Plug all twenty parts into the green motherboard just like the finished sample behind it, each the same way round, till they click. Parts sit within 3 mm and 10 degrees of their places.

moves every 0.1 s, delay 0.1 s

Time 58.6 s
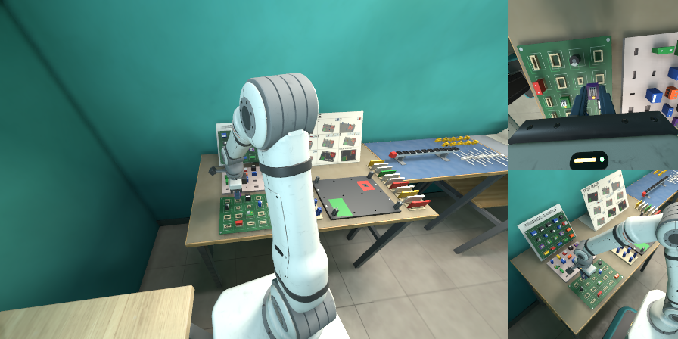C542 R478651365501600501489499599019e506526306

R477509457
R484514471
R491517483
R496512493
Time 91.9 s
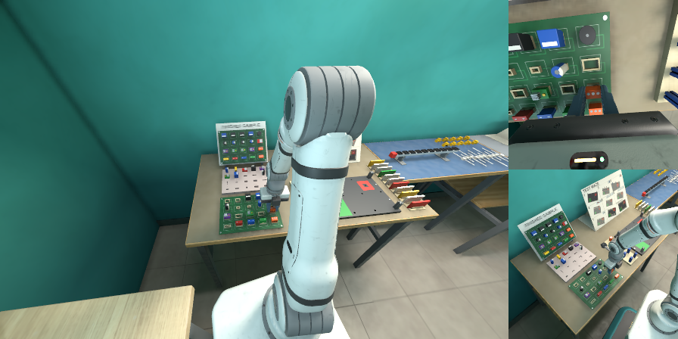C542 R520661357500600499599500511025e523525306

R501510499
R500511499
R499508500
R498510501500500500500
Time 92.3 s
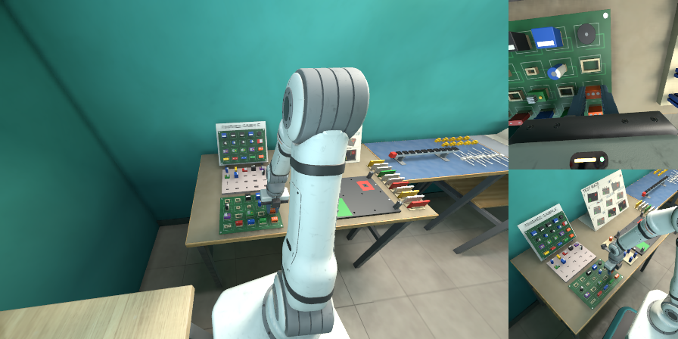C542 R520662358500600500599500511025e522525308

R499511501
R500511501
R500505501
R500499501
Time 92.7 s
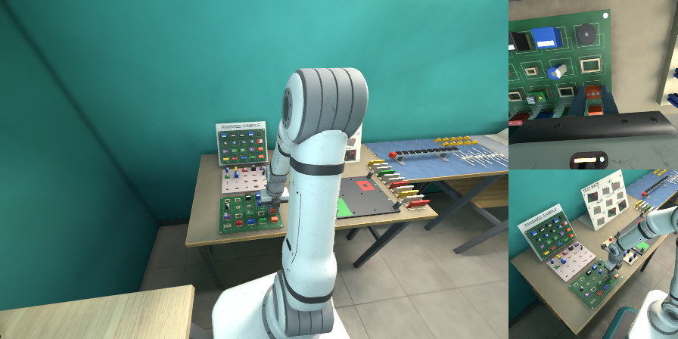C542 R520662357500600500599500511025e523525308

R500498501
hold
hold
R500498501500500500510
R500498501500500500507
